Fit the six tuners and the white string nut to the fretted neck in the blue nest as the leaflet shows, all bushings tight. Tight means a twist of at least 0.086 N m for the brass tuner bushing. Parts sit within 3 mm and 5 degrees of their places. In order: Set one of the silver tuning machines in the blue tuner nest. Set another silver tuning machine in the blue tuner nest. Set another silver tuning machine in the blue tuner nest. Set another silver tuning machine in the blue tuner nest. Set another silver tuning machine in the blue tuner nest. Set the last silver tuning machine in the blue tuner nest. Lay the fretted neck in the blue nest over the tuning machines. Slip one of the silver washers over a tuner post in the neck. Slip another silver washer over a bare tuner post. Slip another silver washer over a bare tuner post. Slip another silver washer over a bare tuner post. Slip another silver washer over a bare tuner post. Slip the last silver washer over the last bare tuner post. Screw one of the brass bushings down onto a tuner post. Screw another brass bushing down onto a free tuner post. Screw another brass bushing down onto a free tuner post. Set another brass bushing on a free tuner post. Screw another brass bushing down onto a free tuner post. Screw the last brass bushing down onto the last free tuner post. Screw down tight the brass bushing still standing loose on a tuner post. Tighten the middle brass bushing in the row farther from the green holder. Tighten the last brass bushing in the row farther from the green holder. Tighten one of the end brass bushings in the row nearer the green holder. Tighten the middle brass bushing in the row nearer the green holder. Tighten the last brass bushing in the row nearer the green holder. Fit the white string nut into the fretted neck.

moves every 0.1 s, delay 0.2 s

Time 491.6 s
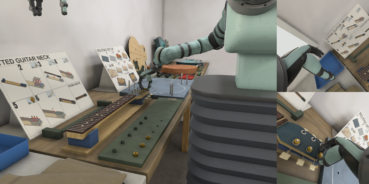C514 R508569549500600501407500537021t513522604i520556605m506556605e600500555 L443486409501600500594499467070t512502605i518420605m503419605e493457332

R501498502499462501500e483472508
R501498503500462500500i500500501e488496501
R500499501500458500500
R501498499499453501500
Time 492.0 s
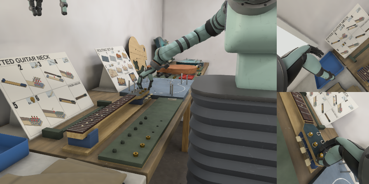C514 R509569549501600500403501474021t513522604i520556605m506556605e594490559 L443486409501600500594499467070t512502605i518420605m503419605e493457332

R501499498499450501500
R500499498499450500500
R500499499500450499500
R500499499501450500500i500500499
